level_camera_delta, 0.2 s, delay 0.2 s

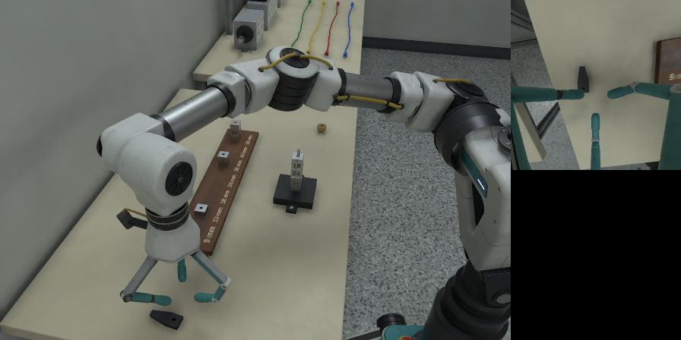R -121 638 450, 1 100 0, 78 -1 63, 44, tips 0 -29 167, 24 14 167, -25 14 168. Base. Camera 667, 0 61 79, 100 0 0

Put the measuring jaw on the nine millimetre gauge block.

R479524479500498501501t500500500i499500500m500500500 B500500500
